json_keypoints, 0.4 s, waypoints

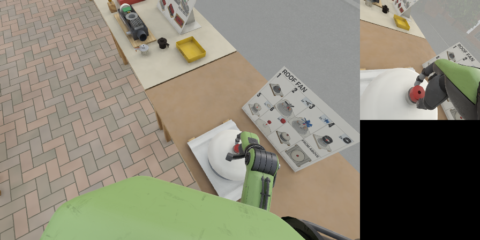R 389 -157 198, 0 0 -100, 100 -1 0, 12, tips 4 29 125, 26 67 126, 6 45 69, -10 42 62. Base. Camera 112 16 878, 44 12 -89, 26 -96 0
{"arm": {"points": [389.0, -157.7, 317.8, 372.5, -157.1, 197.8, 404.9, -157.5, 197.7], "thumb": [4.2, 28.6, 124.9], "index": [26.4, 67.0, 125.5], "middle": [6.1, 44.8, 69.3], "ring": [-10.1, 42.3, 62.1]}, "base": [0.0, 0.0, 0.000]}

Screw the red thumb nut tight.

{"arm": {"points": [388.6, -157.9, 317.9, 369.4, -157.4, 198.0, 407.1, -157.8, 197.9], "thumb": [3.4, 24.3, 125.1], "index": [26.5, 71.6, 125.6], "middle": [6.1, 44.8, 68.4], "ring": [-10.0, 42.3, 61.7]}}
